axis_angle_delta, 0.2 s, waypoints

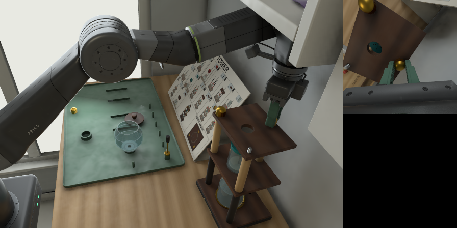R 782 -41 308, 0 -1 -100, 75 66 -1, 24. Base. Camera 416 -498 734, 19 76 -62, 97 -22 3

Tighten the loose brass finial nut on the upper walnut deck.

position: -0.2 0.0 0.0; rotation: 0.01 -0.01 -1.00 54.8; gripper: 0.0
base: 0.0 0.0 0.0
